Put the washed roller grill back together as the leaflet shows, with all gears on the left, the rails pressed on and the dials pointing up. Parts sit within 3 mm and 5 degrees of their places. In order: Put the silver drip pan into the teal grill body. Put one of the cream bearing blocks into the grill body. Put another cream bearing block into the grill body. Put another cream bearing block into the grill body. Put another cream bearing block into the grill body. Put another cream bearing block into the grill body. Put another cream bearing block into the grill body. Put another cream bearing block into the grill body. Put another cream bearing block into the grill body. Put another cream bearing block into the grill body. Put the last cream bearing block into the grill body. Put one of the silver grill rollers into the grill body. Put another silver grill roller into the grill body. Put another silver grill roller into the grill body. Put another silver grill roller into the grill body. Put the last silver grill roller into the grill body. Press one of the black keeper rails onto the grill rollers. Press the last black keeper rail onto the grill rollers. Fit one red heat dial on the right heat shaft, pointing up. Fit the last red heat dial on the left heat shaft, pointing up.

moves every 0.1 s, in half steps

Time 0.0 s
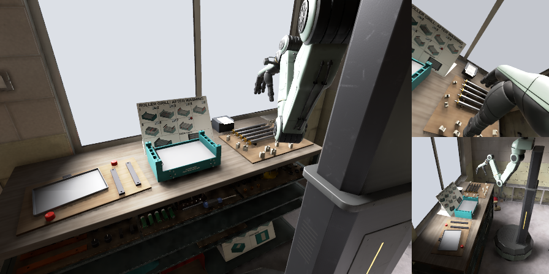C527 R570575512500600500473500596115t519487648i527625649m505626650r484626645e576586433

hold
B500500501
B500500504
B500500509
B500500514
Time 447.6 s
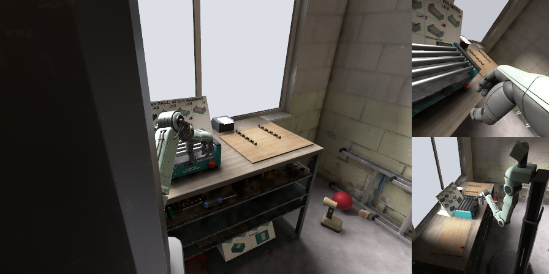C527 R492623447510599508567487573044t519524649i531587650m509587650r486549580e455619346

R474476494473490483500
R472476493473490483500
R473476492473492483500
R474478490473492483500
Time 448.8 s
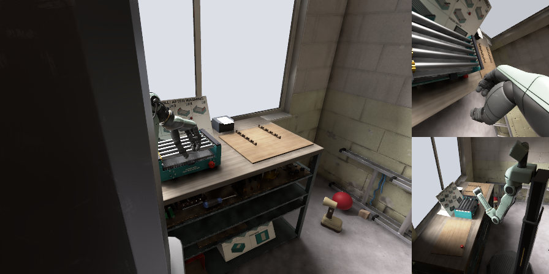C527 R483614442534591477557499582044t519524649i531587650m509587650r486549580e451615361

B500500513
B500500520
R498500499500498500500 B500500527
B500500533
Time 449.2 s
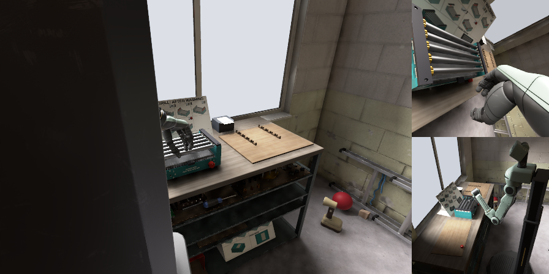C527 R474614444536591480550499587044t519524649i531587650m509587650r486549580e448615361

R498500499 B500500538
B500500543
B500500548
B500500552
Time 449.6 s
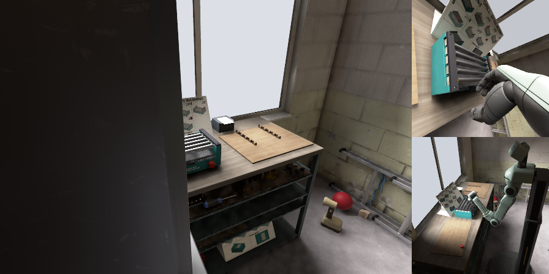C527 R455614445538591485537499593044t519524649i531587650m509587650r486549580e441615359

B500500556
B500500560
B500500563
R497500500 B500500564
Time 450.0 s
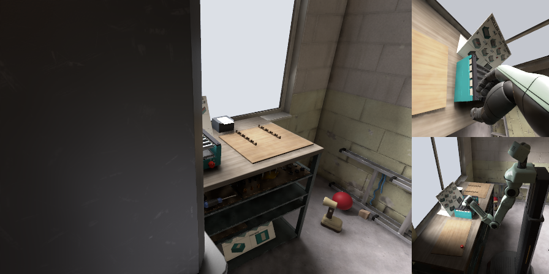C527 R429614442540591493519499598044t519524649i531587650m509587650r486549580e433615356

B500500565
B500500567
B500500567
B500500566
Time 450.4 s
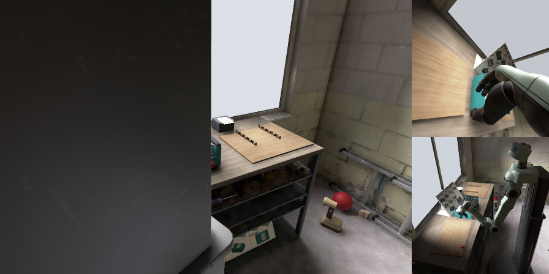C527 R402614434541591501499499600044t519524649i531587650m509587650r486549580e423615350

B500500565
B500500563
B500500561
B500500558
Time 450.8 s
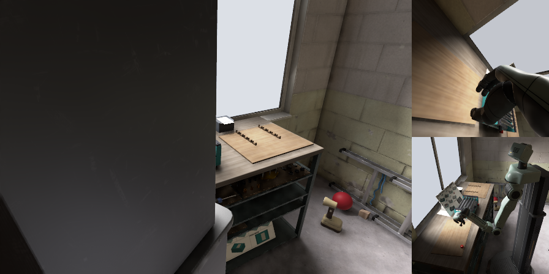C527 R379614421540591509479499598044t519524649i531587650m509587650r486549580e416615343

B500500554
R503500501 B500500550
B500500545
B500500540
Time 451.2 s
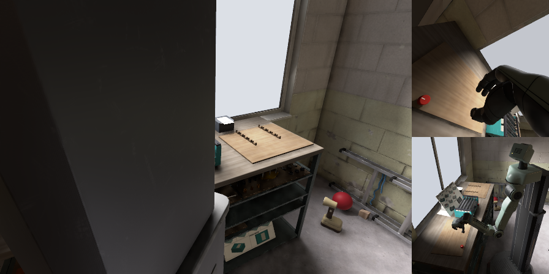C527 R363614409538591515465499594044t519524649i531587650m509587650r486549580e412615337

B500500535
B500500529
B500500523
B500500516
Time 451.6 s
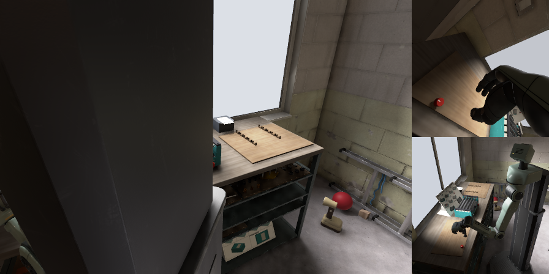C527 R355614401537591518457499590044t519524649i531587650m509587650r486549580e409615332

R502500502 B500500510
hold
hold
B500500500
E491500
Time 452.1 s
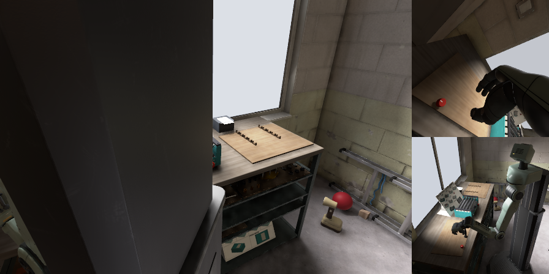C527 R355614400536591519456499590044t519524649i531587650m509587650r486549580e409615332

E469500
E438500
E406500
E380500
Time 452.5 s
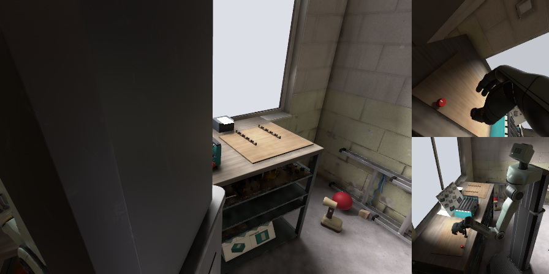C527 R355614400536591519456499590044t519524649i531587650m509587650r486549580e409615332

E363500
E358500
E366500
E385500
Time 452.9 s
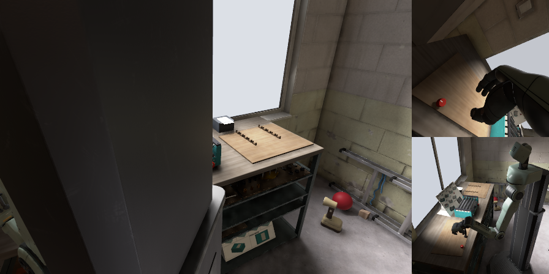C527 R355614400536591519456499590044t519524649i531587650m509587650r486549580e409615332

E414500
E449500
hold
hold
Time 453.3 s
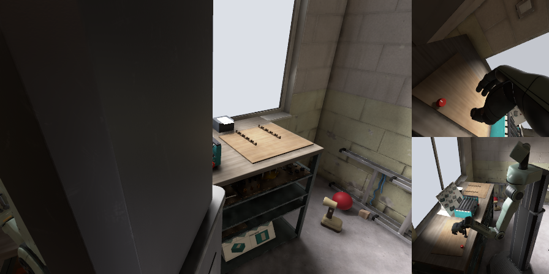C527 R355614400536591519456499590044t519524649i531587650m509587650r486549580e409615332

hold
hold
hold
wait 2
R500510500e500510500
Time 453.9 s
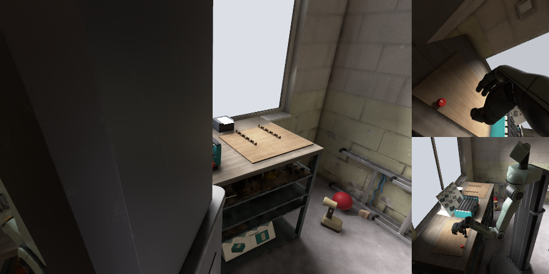C527 R355614400536591519456499590044t519524649i531587650m509587650r486549580e409615332

R500524500e500524500
R500538500e503536499
R500548500e506542496
R500550500e505542498
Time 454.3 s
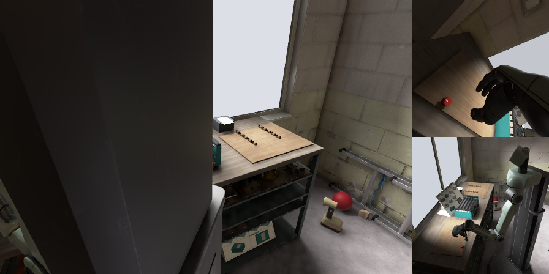C527 R355624400537591519456499590044t519524649i531587650m509587650r486549580e410622331

R500542500e501540498
R500536500e497538501
R500536500e497540501
R500532500e495540502
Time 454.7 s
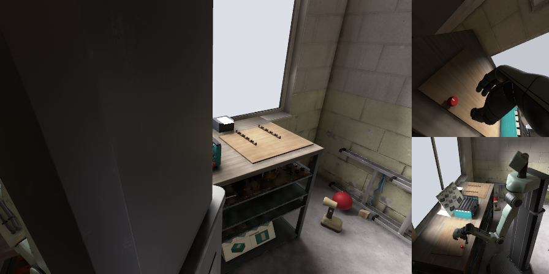C527 R355633400536591519456499590044t519524649i531587650m509587650r486549580e410631331

R500520500e492530504
hold
R500500500
hold
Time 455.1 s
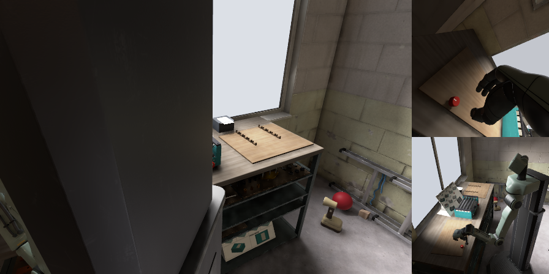C527 R355634400536591519456499590044t519524649i531587650m509587650r486549580e409635332

hold
hold
R498510499502498501500
R495520496503496503500
R494528493502496505500
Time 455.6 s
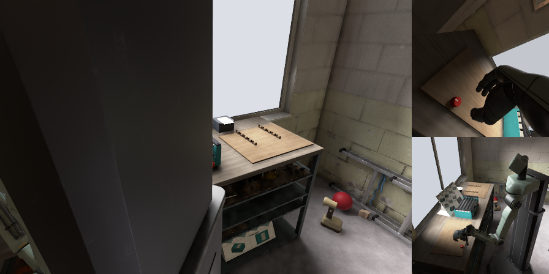C527 R354636399535591520454498589044t519524649i531587650m509587650r486549580e411636330

R495534492504494506500
R495536492506492507500
R495534492504494506500
R495528492502496505500
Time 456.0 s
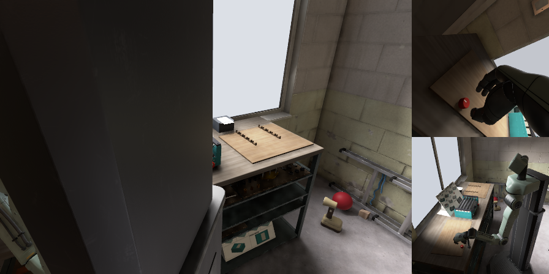C527 R352644398530592525451493587044t519524649i531587650m509587650r486549580e418638326

R496520494503496503500
R497512497
hold
hold
hold
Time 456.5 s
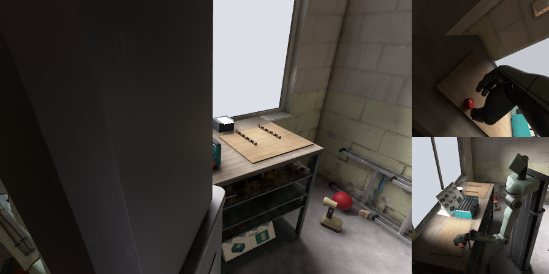C527 R351647397529592526449491586044t519524649i531587650m509587650r486549580e421638324

R502504501
R504510500
R504516500
R504520501
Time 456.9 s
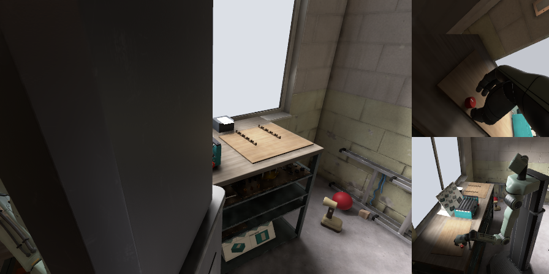C527 R352649397529592526449491586044t519524649i531587650m509587650r486549580e422639324

R504520501
R503518499
R501514498
R501512498
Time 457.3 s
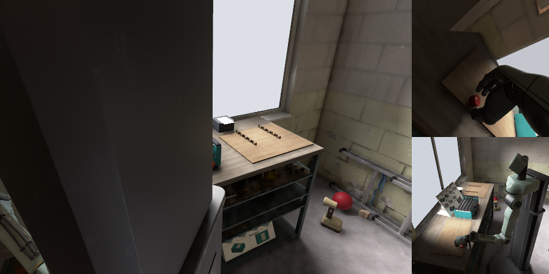C527 R353653397529592526449491586044t519524649i531587650m509587650r486549580e425639323

R500510500
R500506500
hold
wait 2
Rt500504500i500496500m500496500
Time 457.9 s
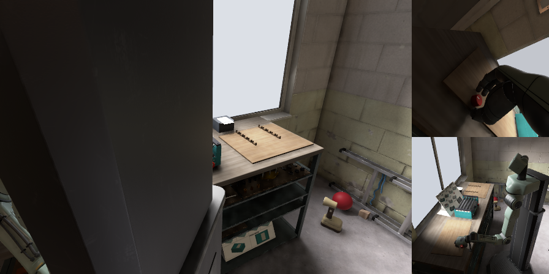C527 R353654397528592526449491586044t519524649i531587650m509587650r486549580e425639322

Rt500506500i500494500m500494500
Rm500494500
Rt500504500i500493500m500494500
Rt500504500i500493500m500494500
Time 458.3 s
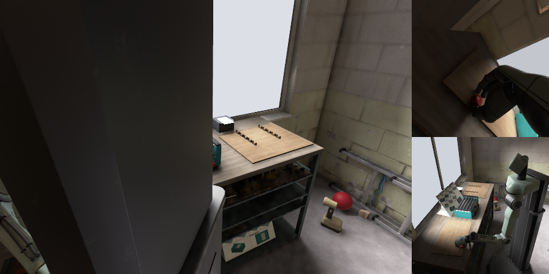C527 R353654397528592527449491586032t520530649i531583651m509580650r486549580e425639322

Rt500504500i500493500m500494500
Rt500504500i500492499m500494500
Rt500504500i500492499m500494500
Rt500501499i500497499m500498499
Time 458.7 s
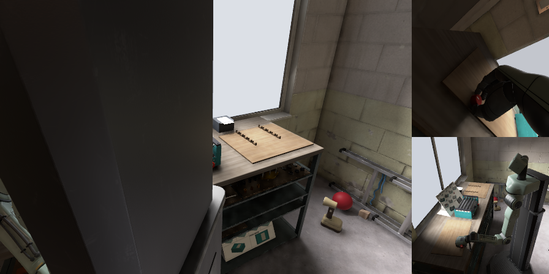C527 R353654397528592527449491586023t520533649i531577651m509574651r486549580e425639322

Rt501509498i499495499m499497498r500500498
Rt501516496i499492498m499494497r500500496
R500504500500498500500t502519495i499490497m499492497
Rr500500496
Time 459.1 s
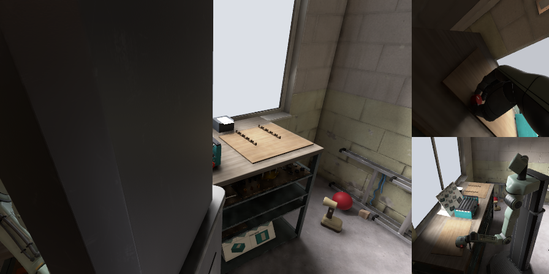C527 R352654397528592527449490585021t519534649i531576651m508573650r486549576e426639322

Rt502519495i498489497m500492497r500500497
Rr500500497
Rr500501497
hold
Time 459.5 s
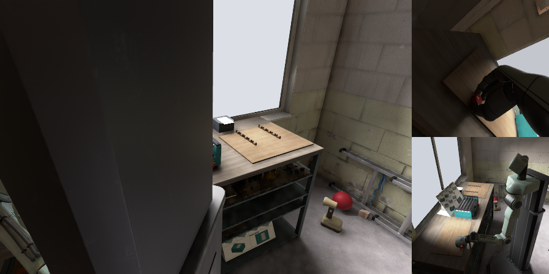C527 R352654397528592527449490585021t519535649i531576651m508573650r486549572e426639322

Rr500501497
R502502501
R502498501r500501497
R501494498
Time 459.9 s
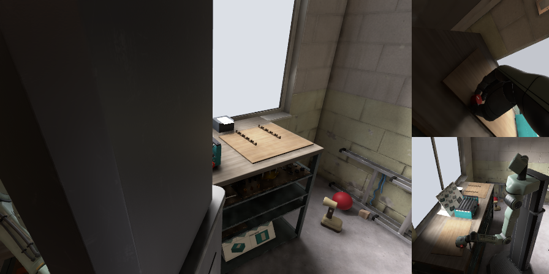C527 R353653397528592527449491585021t519535649i531576651m508573650r486551568e426639322

R500490500t502516496i499490497m500493497r500501498
R500486500t501513497i499491498m500494498r500501499
R500488500
R502492501
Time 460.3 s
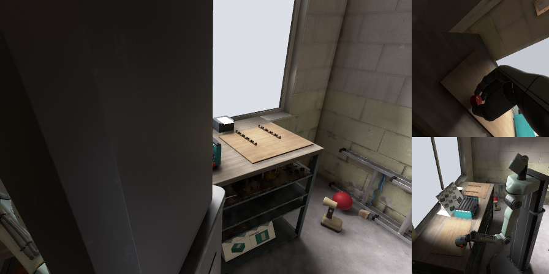C527 R353651397528592527449491585021t519534649i531576651m508573650r486552567e425639323

hold
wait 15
Rt502514496i498491497m499495498
hold
hold
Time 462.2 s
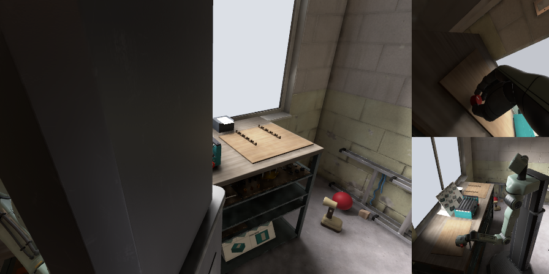C527 R353651397528592527449491585021t519534649i531576651m508573650r486552567e425639323

R509492505
R517484513
R530480522499502502500
R544478530501504503500
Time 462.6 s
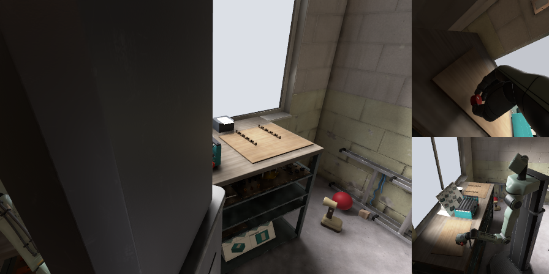C527 R357648400528592526449491586021t519534649i531576651m508573650r486552567e425639323

R566486535502506505500t502515496
R581494539505508510500t502517496i499490497m500493497
R590496540506510513500t502518495i498489496
R592494541504510512500t503519495i498488496m500492497
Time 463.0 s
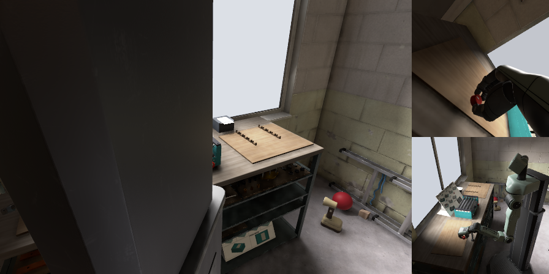C527 R373646409522594527455485588020t520535649i531576651m508572650r486552567e434640319

R586494543505510510500
R580496543507510511500m500493497
R580496543507510511500
R584494542507508511500
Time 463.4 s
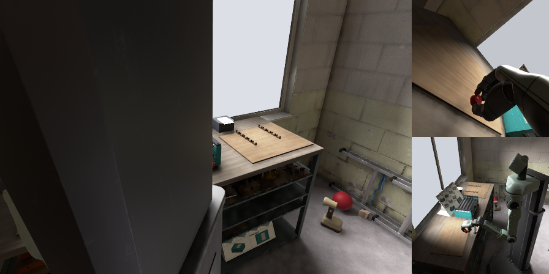C527 R392644419515595528463479591020t520534649i531576650m508572650r486552567e439640313

R587494537505508510500
R586496532505510510500
R576498524508514514500
R563500515509518521500
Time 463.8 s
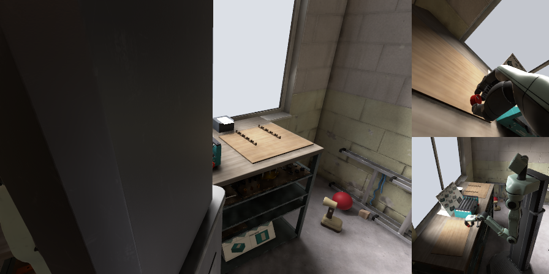C527 R410644426508595531473472592020t520534649i531576650m508572650r486552567e438640308

R557500507511520523500t501518495i498489497m500494498
R558502505509520522500
R561502504509520522500t501519494m500493497
R561504502510520525500t501517495m499494497
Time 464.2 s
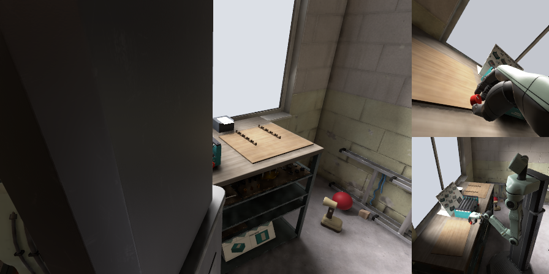C527 R423643428495593537493463593020t520535649i531576651m508572650r486552567e437639300

R560504499510520525500t501514496i499491497m499495497
R558504500509520522500m500495498
R552506503509520522500
R545504504508520524500t502516496i498490497m500494498
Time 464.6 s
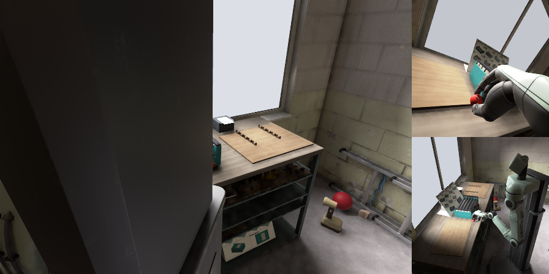C527 R435644429483588545514457589021t520534648i531576650m508572650r486552567e432638295

R537504503508520524500t501514497i498491498m500495498
R529506502509520522500
R524506505509520522500
R523506507508520524500
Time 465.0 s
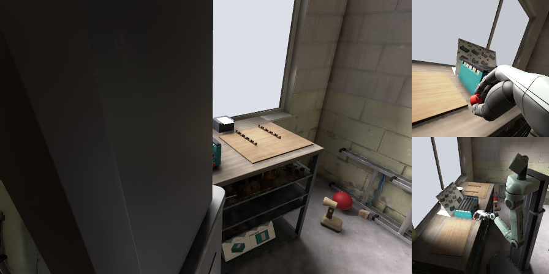C527 R442644430474581553536457583021t519534649i531576651m509572650r486552567e430637292

R524506505508520524500
R522504504509518522500
R519506505509518522500
R519506507510520525500t502514496
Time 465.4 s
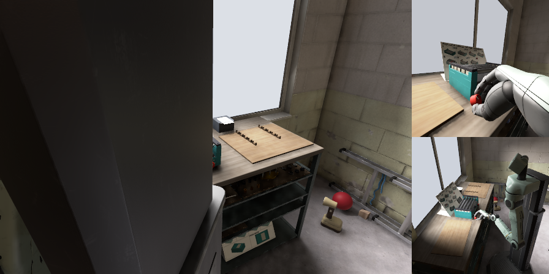C527 R447645432467571562555461574021t519534649i531576651m509572650r486552567e428636290

R521508508510520525500
R523508507508520524500t502516496i498490497
R523508507508520524500t501514496i498491497
R521506506508520524500t502516496i498490497
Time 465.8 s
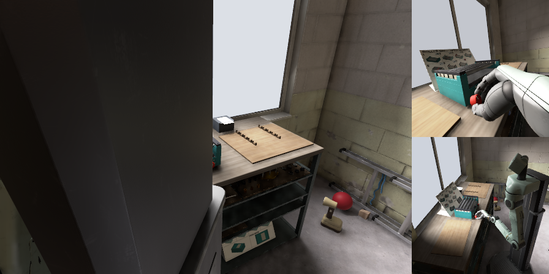C527 R452646434464560572573469562021t520534649i531576651m509572650r486552567e428636289

R519508507508520524500t502517495i498489496m499494497
R518508509509520522500t501514496i499491497m499495498
R519508507509520522500
R519506507508518524500m500496499
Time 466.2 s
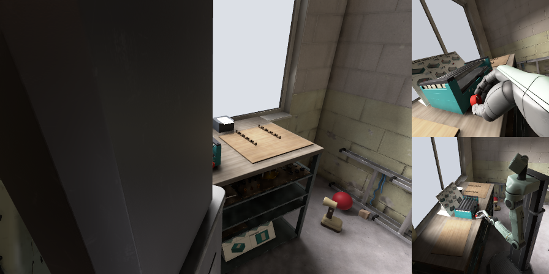C527 R457647436466548581586481548020t519534648i531576650m508572650r486552567e429636289

R519504507508518524500
R519504507508520524500
R515508510507518522500
R511512515505512515500
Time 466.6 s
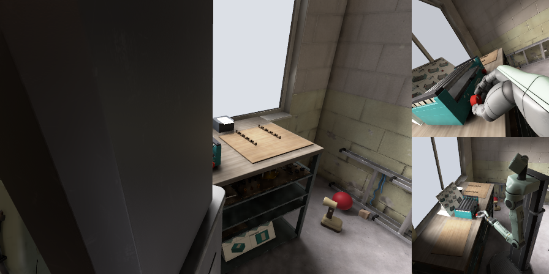C527 R461648438469537588594495535021t519535648i531576650m508573650r486552567e430636291

R510512519504506508500
R506512519
R503510516
R501506513
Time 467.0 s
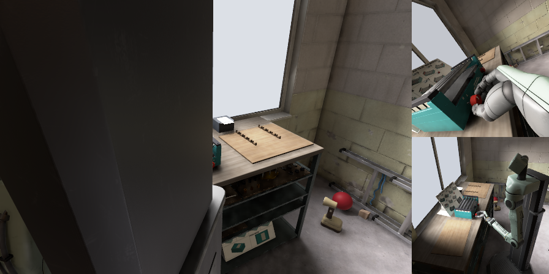C527 R462651442470535589595498533021t519535648i531576650m508573650r486552567e431637295

hold
R499502502
hold
hold
